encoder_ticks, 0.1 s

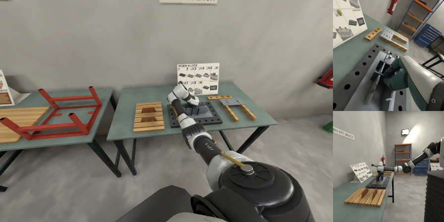R joints 45 23 49 -26 -92 104, 524 -567 72, 16 -15 -98, -46 -89 6, 0, tips 15 38 124, 23 52 126, 6 53 125, -10 43 56, -22 42 51. Torso joints 373. Base. Head -32 42. Camera 74 -49 636, 61 -39 -68, -53 -85 1
2556,2304,2609,1755,1000,3230,0,15,38,124,23,52,126,6,53,125,-10,43,56,-22,42,51,373,0,0,2048,1684,2525

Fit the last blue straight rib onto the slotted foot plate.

2559,2304,2602,1755,1003,3231,0,16,42,123,23,50,125,6,51,124,-10,43,55,-21,41,52,373,0,0,2048,1685,2525
